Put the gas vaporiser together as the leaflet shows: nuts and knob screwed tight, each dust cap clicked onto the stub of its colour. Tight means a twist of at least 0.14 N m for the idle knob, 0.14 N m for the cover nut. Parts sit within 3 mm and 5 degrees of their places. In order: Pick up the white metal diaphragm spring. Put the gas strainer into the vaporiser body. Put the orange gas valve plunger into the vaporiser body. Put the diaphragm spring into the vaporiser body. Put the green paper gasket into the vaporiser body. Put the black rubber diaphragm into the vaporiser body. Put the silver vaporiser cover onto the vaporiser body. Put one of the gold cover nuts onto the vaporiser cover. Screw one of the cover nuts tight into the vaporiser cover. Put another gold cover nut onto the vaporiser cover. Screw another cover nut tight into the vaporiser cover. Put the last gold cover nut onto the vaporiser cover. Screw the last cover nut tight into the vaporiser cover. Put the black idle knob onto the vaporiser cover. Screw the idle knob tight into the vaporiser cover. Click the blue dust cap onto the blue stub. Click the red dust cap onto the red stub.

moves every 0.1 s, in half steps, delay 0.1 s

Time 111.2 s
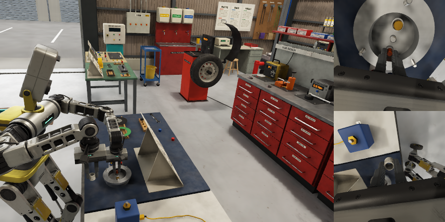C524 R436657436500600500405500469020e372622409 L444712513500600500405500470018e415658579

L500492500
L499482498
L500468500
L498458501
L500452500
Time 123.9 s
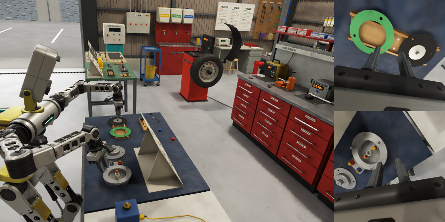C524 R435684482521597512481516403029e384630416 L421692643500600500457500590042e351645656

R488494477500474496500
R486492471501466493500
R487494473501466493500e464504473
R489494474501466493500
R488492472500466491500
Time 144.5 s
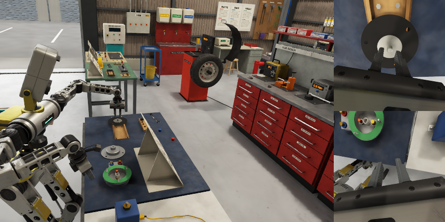C524 R426679463521593530561512422029e360640400 L415709673500600500400500496026e346644656

L500510500
L500510500
L500512500
L500512500
L501510502
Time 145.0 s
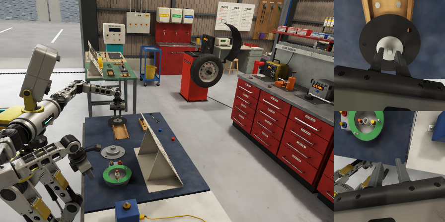C524 R426679463521593530561512422029e360640400 L415712674500600500400500496026e346644656

hold
hold
hold
L500500500500500500492
hold
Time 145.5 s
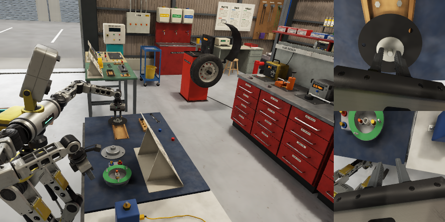C524 R426679463521593530561512422029e360640400 L415714674500600500400500496026e347644656

L500500500500500500492
hold
L500500500500500500495
hold
L500500500500500500495
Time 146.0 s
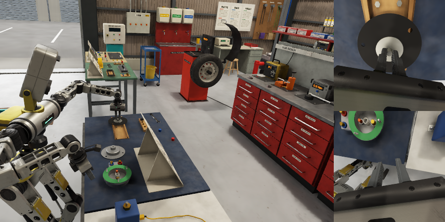C524 R426679463521593530561512422029e360640400 L415714674500600500400500496013e347644656

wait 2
L500482500
L497460499
L499440498
L503432492
L507444474500506500500
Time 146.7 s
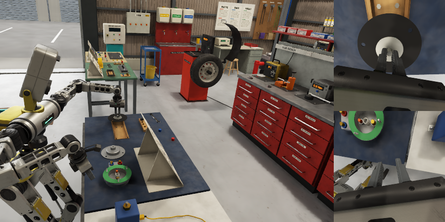C524 R426679463521593530561512422029e360640400 L415704673500600500400500496013e345643656

L508462453500512500500
L512480436500516500500
L516490425500518500500
L517492422500520500500
L515490423500520500500
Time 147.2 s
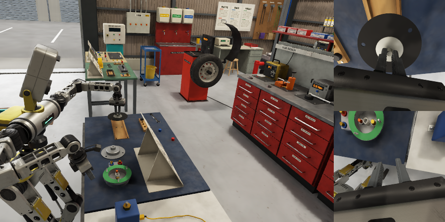C524 R426679463521593530561512422029e360640400 L418697658501600501400501509013e345643656

L514492421498518501500
L515494419498518501500
L518496419500520500500
L519496421500520500500
L517496422498518501500
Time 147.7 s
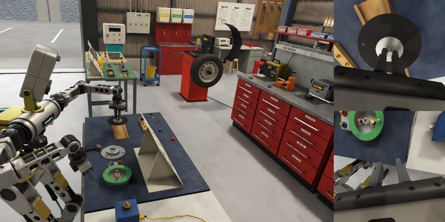C524 R426679463521593530561512422029e360640400 L422695637500600501404500527013e352645656

Re498500501 L516494420498518501500e543506492
L516492420500518500500e546504490
L515490423500518500500e549506487
L515494423500520500500
L514494421500520500500
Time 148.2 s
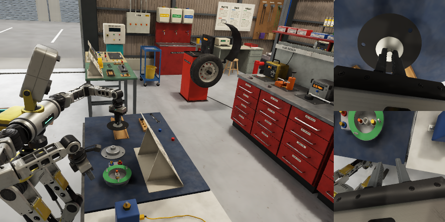C524 R426679463521593530561512422029e360641400 L426693616500600500410500543013e364648653

L512494420500518500500
L512492420498518501500
L512490420498520501500
L512488422499520498500
L511490423499518498500e555496463
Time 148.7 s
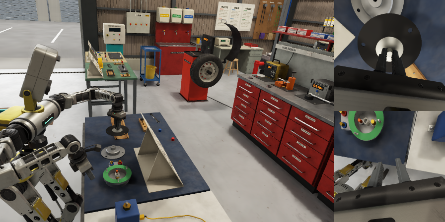C524 R426679463521593530561512422029e360641400 L430691594500600500419500559013e379651646

L511492423500518500500e557496458
L512496422500518500500
L514500421498518501500
L515504423498516501500
L516506425500516500500
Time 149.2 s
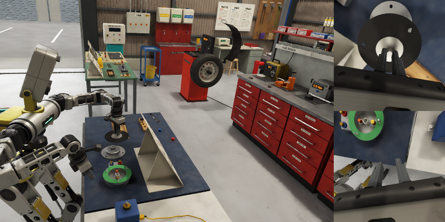C524 R426679463521593530561512422029e360641400 L433690573500600500430500572013e395651634

L518504424499516498500
L519500421499518498500
L516498420500518500500
L514500417500516500500
L514502417499516498500
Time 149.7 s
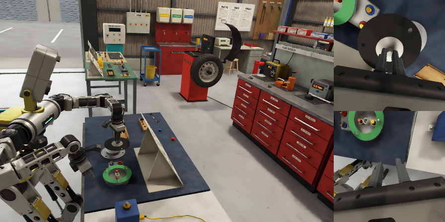C524 R426679463521593530561512422029e360641400 L438691552500600500442500582013e407652618

L515502419499516498500
L514500421500516500500
L512500422500516500500e520490428
L515496423499518498500e516482429
L518496424499518498500
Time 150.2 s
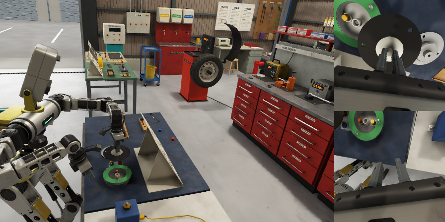C524 R426679463521593530561512422029e360641400 L441691530500600500455499590013e414651598

L518498424498516501500
L517500422498516501500
L514504426499516498500
L513508433499516498500
L510516453499510498500
